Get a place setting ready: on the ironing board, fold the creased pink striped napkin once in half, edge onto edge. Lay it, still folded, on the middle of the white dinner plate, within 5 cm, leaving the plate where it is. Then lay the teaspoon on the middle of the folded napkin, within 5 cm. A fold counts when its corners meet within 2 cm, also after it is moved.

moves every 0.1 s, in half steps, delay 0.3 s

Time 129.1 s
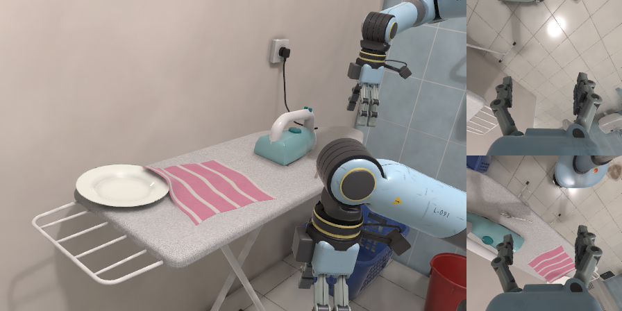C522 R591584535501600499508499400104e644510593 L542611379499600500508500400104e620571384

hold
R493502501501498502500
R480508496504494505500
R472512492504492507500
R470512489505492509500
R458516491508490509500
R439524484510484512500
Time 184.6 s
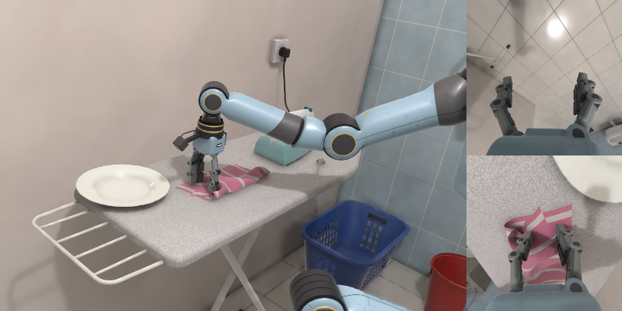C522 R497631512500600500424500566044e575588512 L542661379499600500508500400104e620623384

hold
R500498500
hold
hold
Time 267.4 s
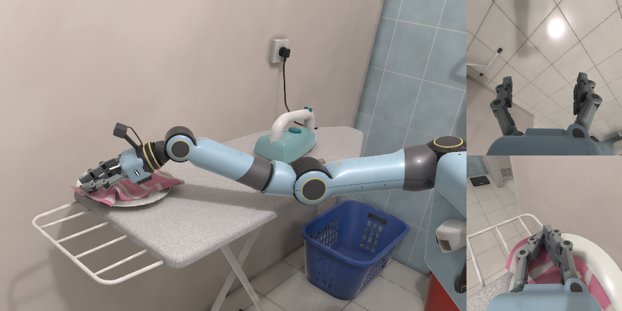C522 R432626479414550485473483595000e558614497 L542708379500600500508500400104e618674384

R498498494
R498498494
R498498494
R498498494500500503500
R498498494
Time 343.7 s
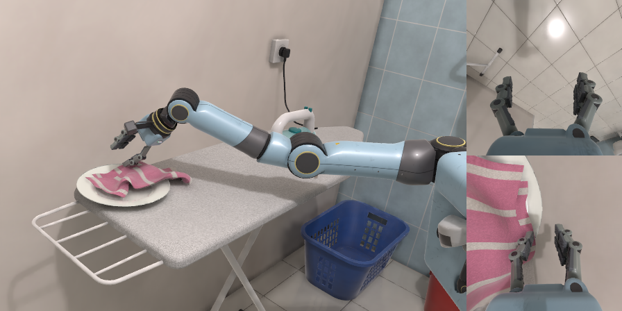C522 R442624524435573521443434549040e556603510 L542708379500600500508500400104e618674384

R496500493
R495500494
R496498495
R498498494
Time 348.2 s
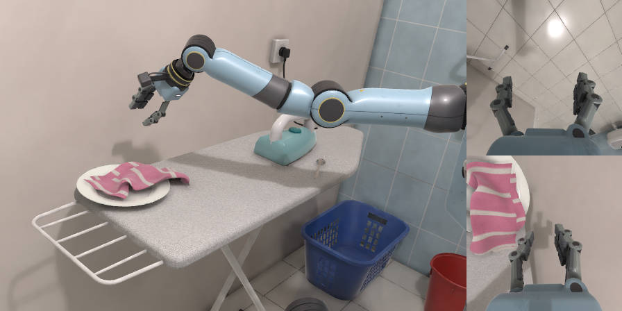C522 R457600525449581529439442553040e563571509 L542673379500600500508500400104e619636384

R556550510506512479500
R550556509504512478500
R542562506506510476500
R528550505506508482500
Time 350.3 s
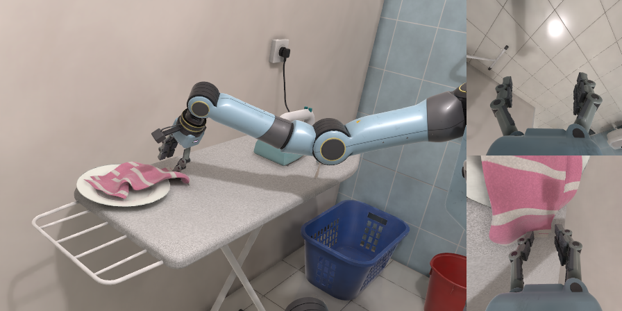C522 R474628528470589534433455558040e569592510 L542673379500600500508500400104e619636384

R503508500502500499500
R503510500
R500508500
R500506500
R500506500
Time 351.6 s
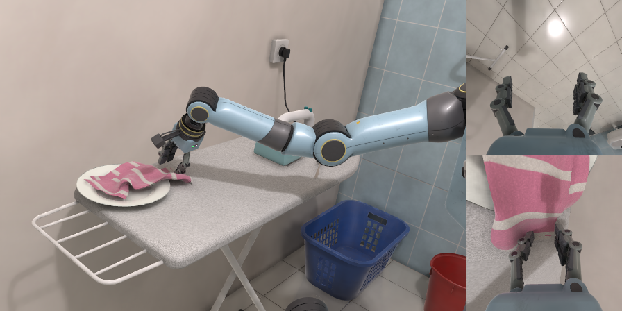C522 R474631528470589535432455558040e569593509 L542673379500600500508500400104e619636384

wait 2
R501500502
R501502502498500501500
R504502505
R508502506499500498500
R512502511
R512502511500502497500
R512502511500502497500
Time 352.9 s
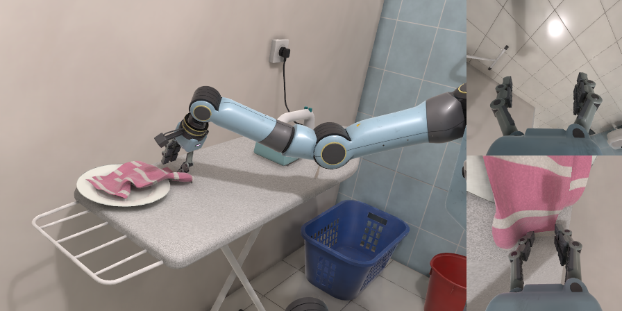C522 R477631531472590534432456559040e571596511 L542673379500600500508500400104e619636384

R512502511500500497500
hold
R503500503
hold
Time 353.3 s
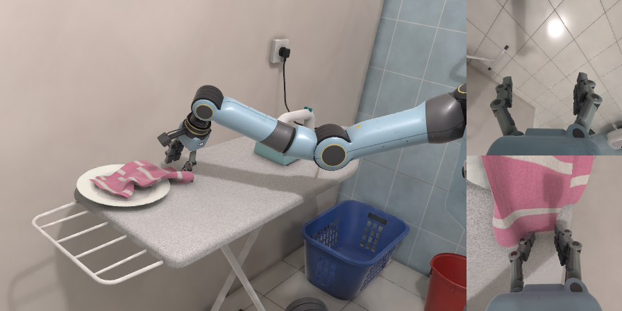C522 R479631533473590534432457559039e571597513 L542673379500600500508500400104e619636384

hold
R499498498
R497498497
R495498494501502502500
R493498492
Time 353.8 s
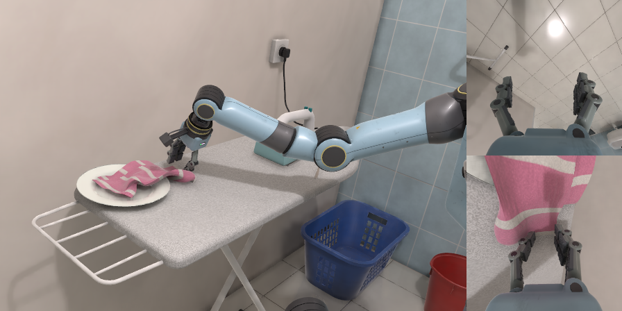C522 R479631533474590534431458559039e571597513 L542673379500600500508500400104e619636384

R492498494500500503500
R493500495
R495500497
R493500495501500502500
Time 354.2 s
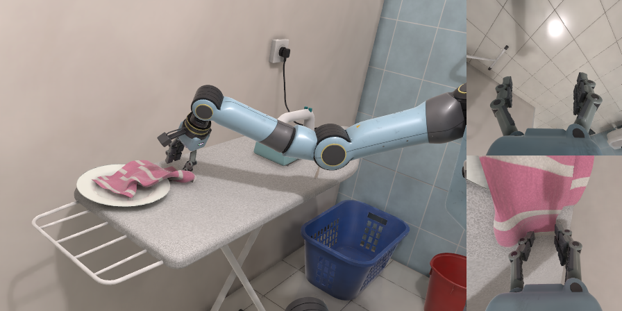C522 R478631532473590534432457559040e571596512 L542673379500600500508500400104e619636384

R492500494
R492500494500498503500
R493500495500498503500
R495500497
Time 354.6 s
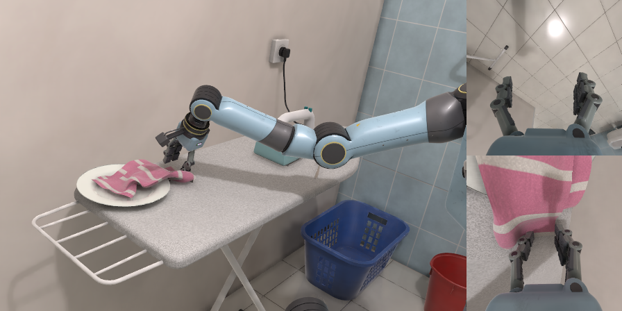C522 R476631531472590535432456559040e570595511 L542673379500600500508500400104e619636384

R495500494501500502500
R493500495
R496500495500500503500
hold
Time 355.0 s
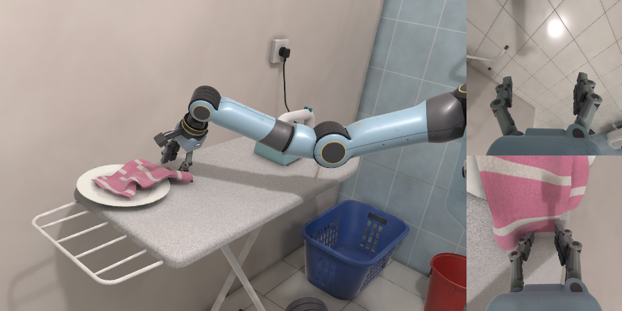C522 R475631530471589535432455558040e570594510 L542673379500600500508500400104e619636384

hold
R500500500
hold
R500502500
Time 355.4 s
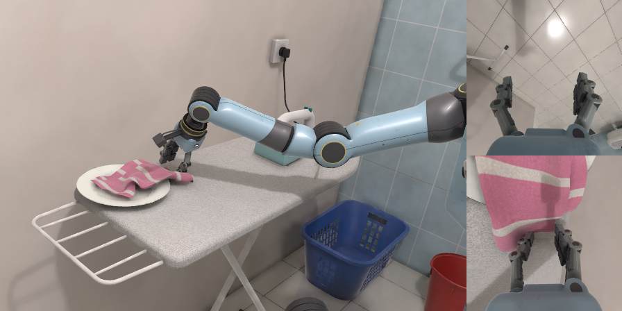C522 R474631529470589534433455559040e570594510 L542673379500600500508500400104e619636384

R500504500
R500506500
hold
R503504503502500499500
R505504506
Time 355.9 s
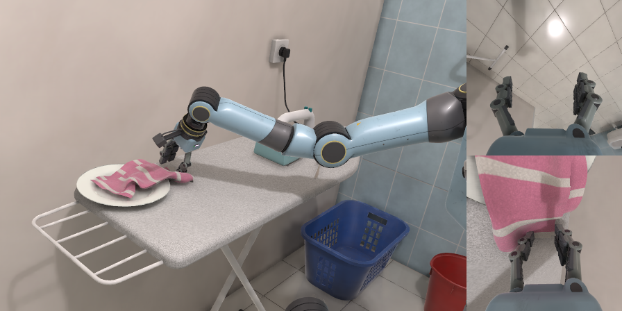C522 R474631529470589534433455559040e570594510 L542673379500600500508500400104e619636384

R507504508
R508502509500500497500
R509502511
R509502511500502497500
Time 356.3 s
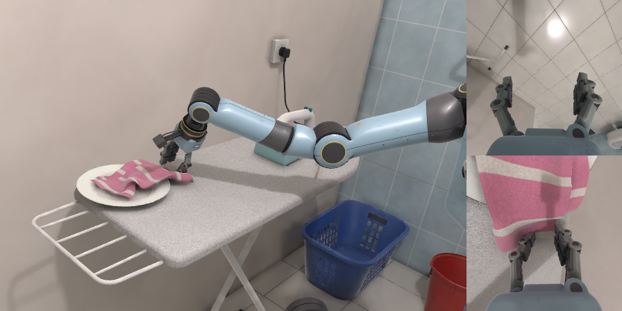C522 R475631530470589534432455558039e570595510 L542673379500600500508500400104e619636384

R509504511
R508502509500502497500
R508502509
R509502508500500497500
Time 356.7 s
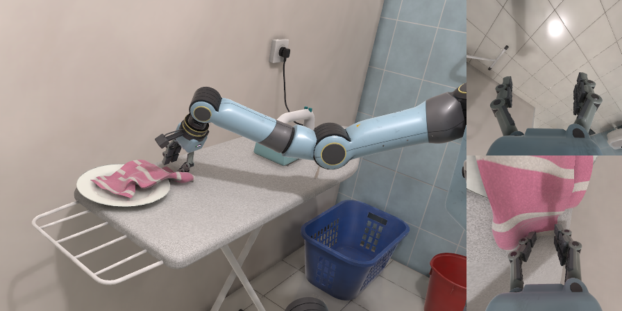C522 R477632531472590534432456559038e570595511 L542673379500600500508500400104e619636384

R509502508
R509504508500500497500
R507504508
R504502505
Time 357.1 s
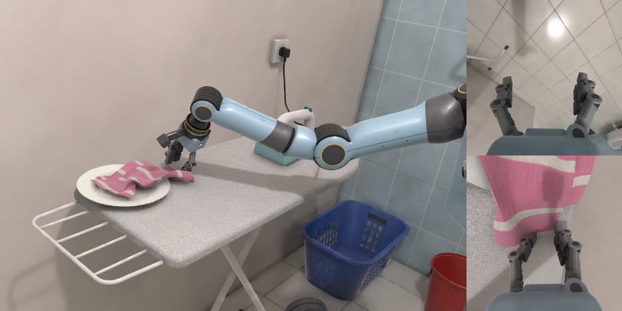C522 R478632533473590534432457559038e571596512 L542673379500600500508500400104e619636384

hold
hold
hold
R500498500
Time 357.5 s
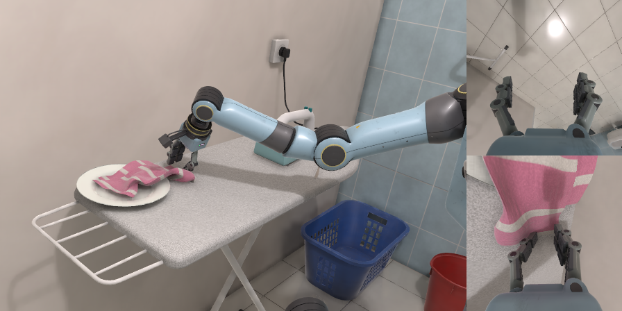C522 R479632534474590535431458559038e571597513 L542673379500600500508500400104e619636384

R500496500
R500494500
R500494500
R497494497
R495496494
R492498491
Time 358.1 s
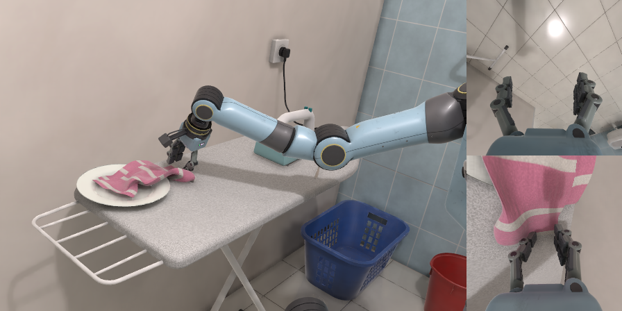C522 R479631534474590535431458559039e571596513 L542673379500600500508500400104e619636384

R492500491
R492498491500500503500
R491500492
R492500494
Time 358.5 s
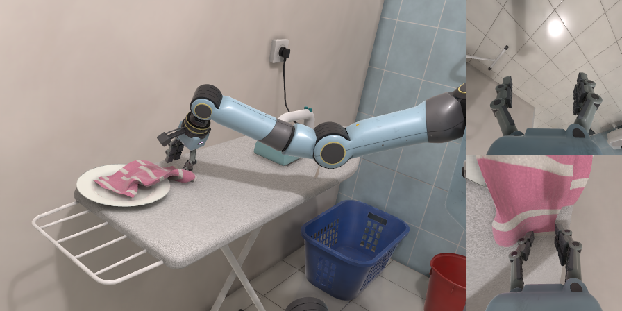C522 R477631532474590535431458559040e570594512 L542673379500600500508500400104e619636384

R492498494
R493498492500500503500
R492498491
R492500491
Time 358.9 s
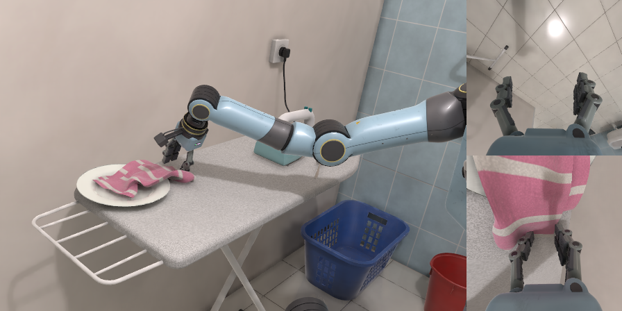C522 R476631531473590535432457559040e569592511 L542673379500600500508500400104e619636384

R491498492498498501500
R491500492
R493500492
R495498494
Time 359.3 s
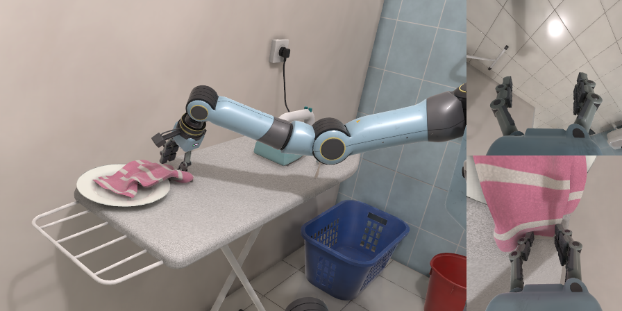C522 R474631529472590534432456559040e568591510 L542673379500600500508500400104e619636384

hold
hold
hold
hold
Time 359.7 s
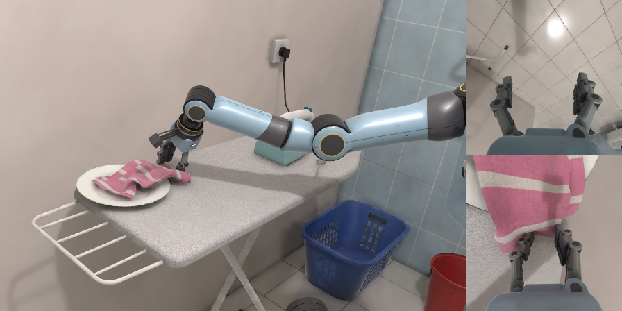C522 R473631528472590534432457559040e568589509 L542673379500600500508500400104e619636384

R503492500497498503500
R503484500494496505500
R503478500491496505500
R502478496490496504500
R502480493491496502500
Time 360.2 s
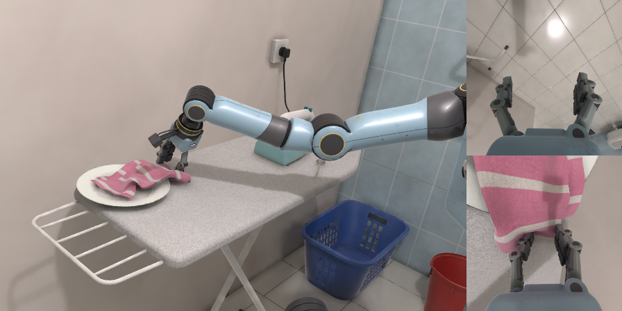C522 R473630528470590532432456559040e568591510 L542673379500600500508500400104e619636384

R502482493493496504500
R503488495
R502494499
hold
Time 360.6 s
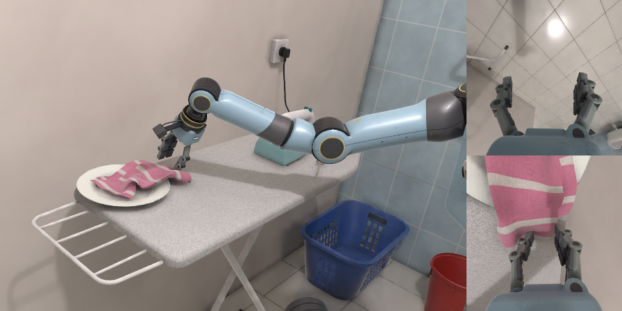C522 R473626527467591526431458559040e569592512 L542673379500600500508500400104e619636384

hold
hold
R504496510503502497500
R506494522507504496500
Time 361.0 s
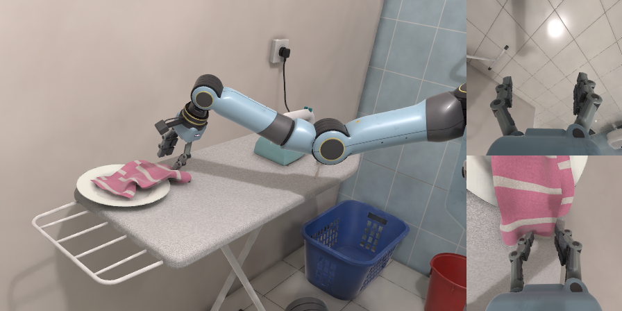C522 R473625527466591525431458560040e569593512 L542673379500600500508500400104e619636384

R506494532512506495500
R509498532512506495500
R509502529512506495500
R509508526512506495500
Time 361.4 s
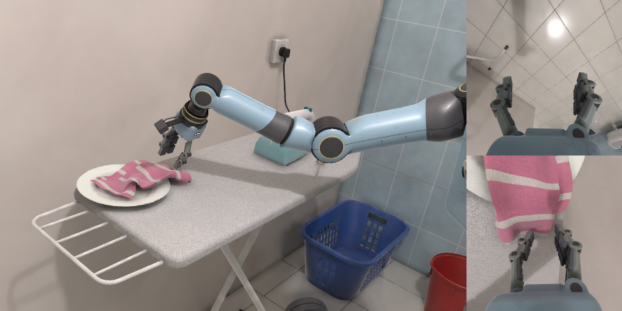C522 R474624531470590530432457559040e569591512 L542673379500600500508500400104e619636384

R509514519513506497500
R505518512511504498500
R501516502507502499500
R497510497
